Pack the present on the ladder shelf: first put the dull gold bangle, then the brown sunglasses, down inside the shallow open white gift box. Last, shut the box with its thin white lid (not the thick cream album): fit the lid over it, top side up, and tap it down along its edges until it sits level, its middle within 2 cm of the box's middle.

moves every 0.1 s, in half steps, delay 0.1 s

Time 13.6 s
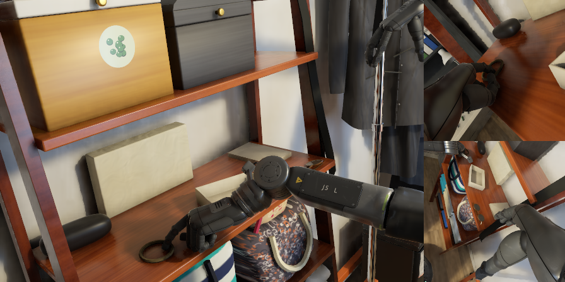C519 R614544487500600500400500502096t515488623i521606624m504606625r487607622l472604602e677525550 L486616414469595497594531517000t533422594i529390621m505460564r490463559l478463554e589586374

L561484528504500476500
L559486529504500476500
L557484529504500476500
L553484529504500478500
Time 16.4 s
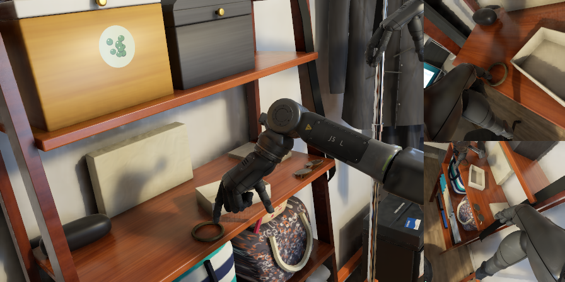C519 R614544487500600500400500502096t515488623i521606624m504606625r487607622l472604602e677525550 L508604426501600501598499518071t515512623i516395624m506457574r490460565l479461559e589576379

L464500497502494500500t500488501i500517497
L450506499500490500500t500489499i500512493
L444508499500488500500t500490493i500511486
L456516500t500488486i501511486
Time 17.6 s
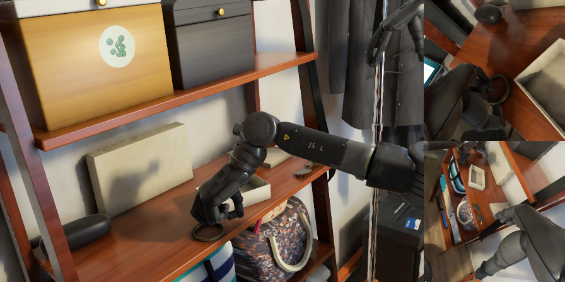C519 R614544487500600500400500502096t515488623i521606624m504606625r487607622l472604602e677525550 L496609426501600502597498525017t517477606i517433608m506457574r490460566l479461559e588578396

Lt500497500
Lt500499500i500502500
Lt500499500i500500501
Lt500498500i500502500r500500499
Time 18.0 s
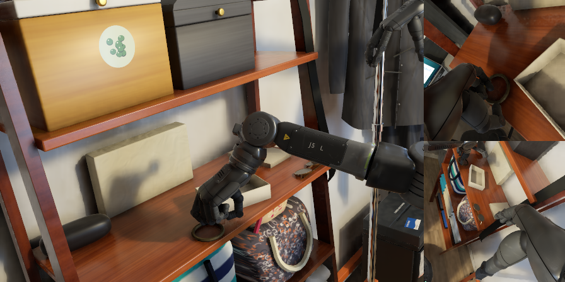C519 R614544487500600500400500502096t515488623i521606624m504606625r487607622l472604602e677525550 L496609426501600502597498525015t517475606i517433608m506457574r490460566l479461559e588578396

Li500499500r500499500
Lt500499500
hold
hold
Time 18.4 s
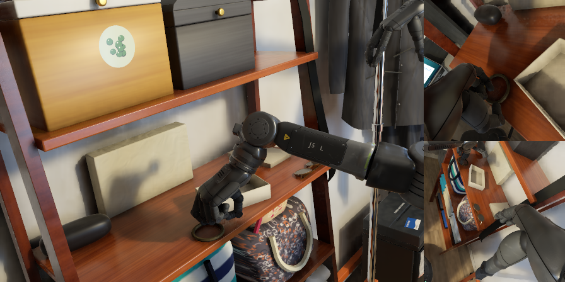C519 R614544487500600500400500502096t515488623i521606624m504606625r487607622l472604602e677525550 L496609426501600502597498525013t517473606i517433608m506457574r490459566l479461559e588578396

hold
Lr500501500
hold
L502496498
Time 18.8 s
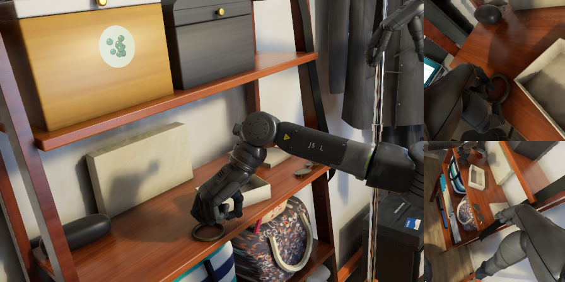C519 R614544487500600500400500502096t515488623i521606624m504606625r487607622l472604602e677525550 L496609426501600502597498525013t517473606i517433608m506457574r490459566l479461559e588578396

hold
hold
hold
hold
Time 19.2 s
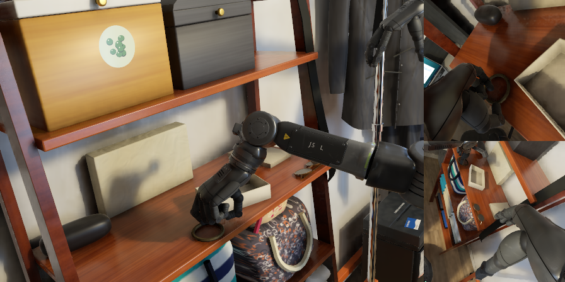C519 R614544487500600500400500502096t515488623i521606624m504606625r487607622l472604602e677525550 L496609426501600502597498525013t517473606i517433608m506457574r490460566l479461559e588577397

L502504498
L504508498
L504512498
L502510498
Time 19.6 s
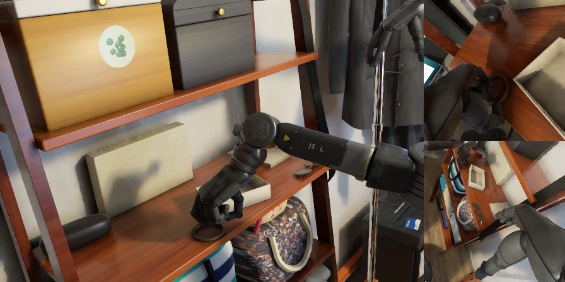C519 R614544487500600500400500502096t515488623i521606624m504606625r487607622l472604602e677525550 L496610426501600502597498525013t517473606i517433608m506457574r490460566l479461559e588578395

L502510498
L502510500
L502512500
L502512498
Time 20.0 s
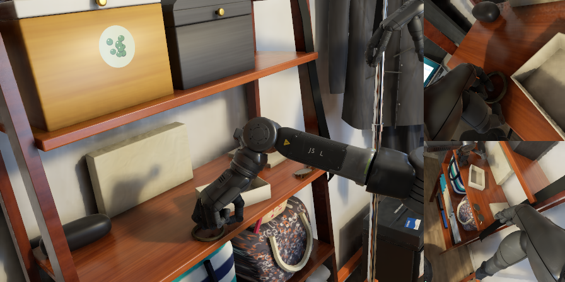C519 R614544487500600500400500502096t515488623i521606624m504606625r487607622l472604602e677525550 L496613426501600502597498525013t517473606i517433608m506457574r490460566l479461559e588580394

L502510498
L502510498e499498494
L502512500
L502498498e500504502
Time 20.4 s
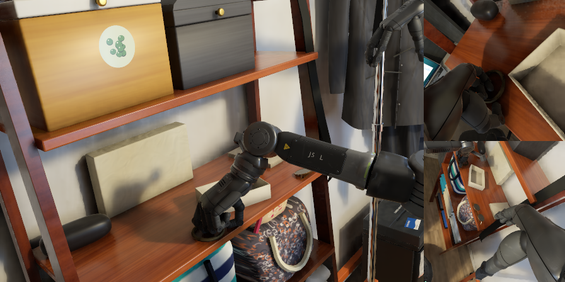C519 R614544487500600500400500502096t515488623i521606624m504606625r487607622l472604602e677525550 L496614426501600502597499526013t517473606i517433607m506457574r490460566l479461559e588580393

Lt501501501
hold
hold
L502498500
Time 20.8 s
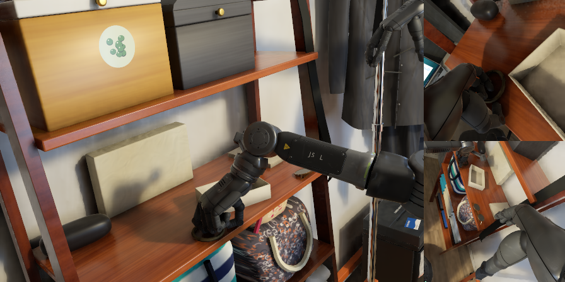C519 R614544487500600500400500502096t515488623i521606624m504606625r487607622l472604602e677525550 L496614426501600502597498525013t517473606i517433607m506457574r490460566l479461559e588581394

hold
Lt500495500i500504501
L502500500
Li501505500
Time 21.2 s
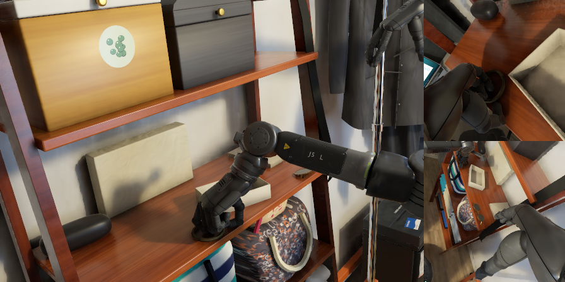C519 R614544487500600500400500502096t515488623i521606624m504606625r487607622l472604602e677525550 L496614426501600502597498525013t518473607i517434608m506457574r490460566l479461559e588581394

Lt500498500i501505500
Li501505500
Lt500498500i500505500
L502500498t500497500i500505500
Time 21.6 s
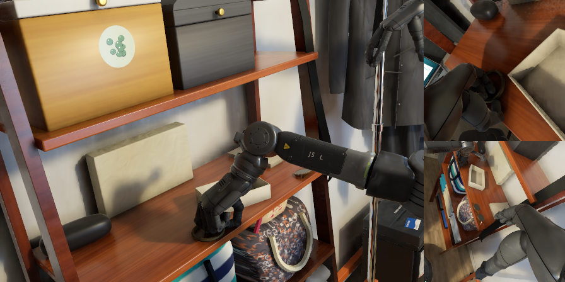C519 R614544487500600500400500502096t515488623i521606624m504606625r487607622l472604602e677525550 L496614426501600502597498525004t518468607i519441608m506457574r490460566l479461559e588581394

Lt500497500
Lt500497500i501504501
Lt500497500i501504501
Lt500501500i500500501
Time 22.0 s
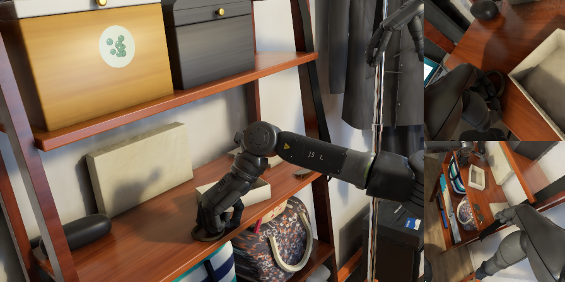C519 R614544487500600500400500502096t515488623i521606624m504606625r487607622l472604602e677525550 L496614426501600502597498525000t518465607i519445608m506457574r490460566l479461559e588581394

Lt500499498i500501498r500499499
Lt500497497i500502497m500500497r500500497l500500497
Ll501500497
Li500503500m500500497r500500497
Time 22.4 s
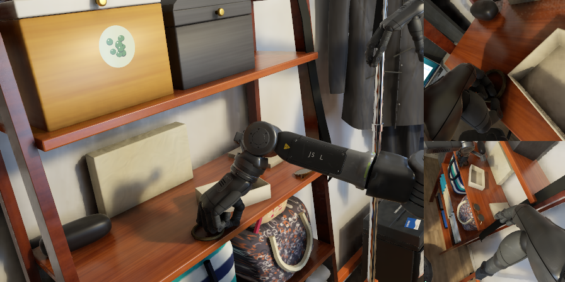C519 R614544487500600500400500502096t515488623i521606624m504606625r487607622l472604602e677525550 L496614426501600502597498525000t517465606i519445607m506457573r490460565l479461559e588581394

Lt501497500m500500497r500500497l501499498
Lm500500497r500500497l500500498
Lt501497499m500500497r500500497l500500498
Lt501496499i501503499m500500497r500500497l500500498
